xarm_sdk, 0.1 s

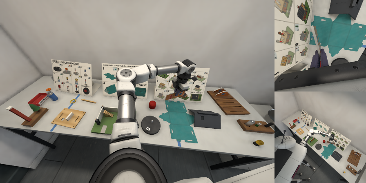R 654 -399 163, 1 0 -100, -100 -9 -1, 5. Base. Camera 250 -17 651, 70 -15 -70, -21 -98 0
arm.set_servo_cartesian([654.0, -398.6, 162.9, -179.6, -0.3, -84.9])
arm.set_gripper_position(40)
base.move(0.0, 0.0, 0.0)

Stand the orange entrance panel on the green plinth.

arm.set_servo_cartesian([645.5, -343.5, 162.9, -180.1, -0.1, -87.3])
arm.set_gripper_position(1)
base.move(-0.1, 0.0, 0.0)
